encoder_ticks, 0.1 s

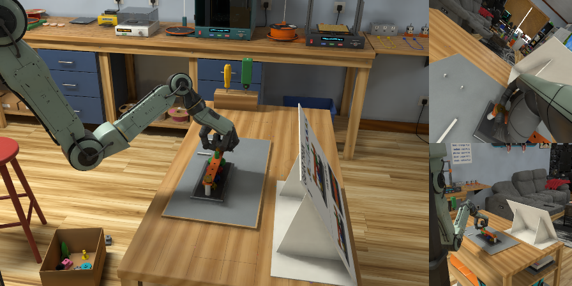R joints -1 15 104 -25 -91 37, 643 -64 71, 0 -1 -100, 73 -69 1, 7, tips 22 37 128, 25 74 130, 8 54 76, -14 52 67. Torso joints 671. Base. Camera -8 -1076 740, 47 75 -47, 85 -52 1
2036,2223,3235,1758,1013,2474,7,22,37,128,25,74,130,8,54,76,-14,52,67,671,0,0,2048

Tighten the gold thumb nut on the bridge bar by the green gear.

2033,2226,3233,1752,1007,2484,0,27,53,120,27,58,122,8,53,76,-14,52,67,671,0,0,2048
